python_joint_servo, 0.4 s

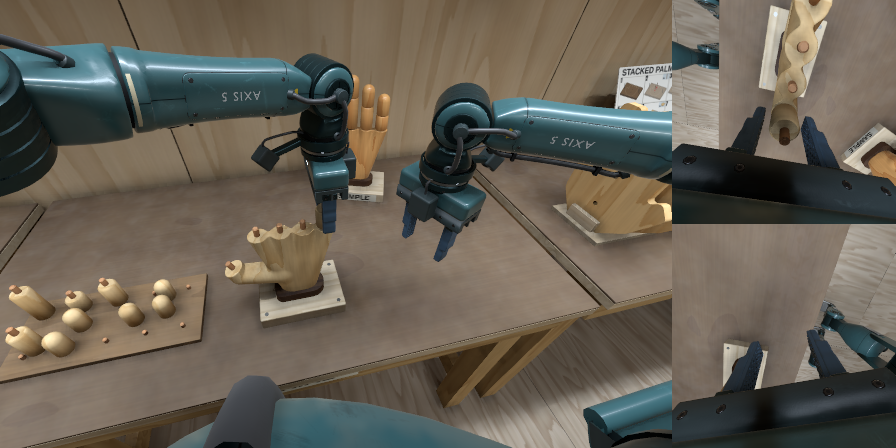R joints 91 59 -89 118 -89 91 -57, 399 -240 201, 0 0 -100, -91 -42 0, 56. L joints 106 -6 -107 65 -68 80 157, 478 -92 222, 0 0 -100, 100 -2 0, 45. Torso joints 474. Base. Camera 109 -20 557, 70 -17 -69, -24 -97 0
right.servo_j([1.592, 1.034, -1.562, 2.053, -1.546, 1.589, -0.990])
right.gripper.move(0.056)
left.servo_j([1.842, -0.113, -1.873, 1.140, -1.185, 1.393, 2.734])
left.gripper.move(0.045)
torso.move(0.474)
base.move(0.000, 0.000, 0.000)

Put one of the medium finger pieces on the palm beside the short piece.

left.servo_j([1.880, -0.098, -1.847, 1.145, -1.163, 1.431, 2.727])
